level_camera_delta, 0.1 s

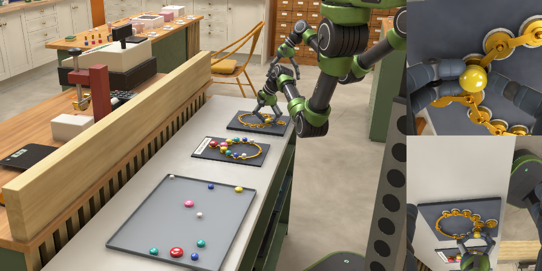R 392 616 2106, -8 97 -25, 95 0 -32, 126, tips 0 -75 146, 12 74 147, -12 74 147. L 289 759 1841, 8 100 -5, -87 10 48, 18, tips 0 19 129, 12 -17 130, -12 -17 130. Base. Camera 1608, 0 41 91, 100 0 0

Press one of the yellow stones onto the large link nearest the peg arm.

R500500500 L500501500500500500485t500496498i500504498m500503499 B500500500
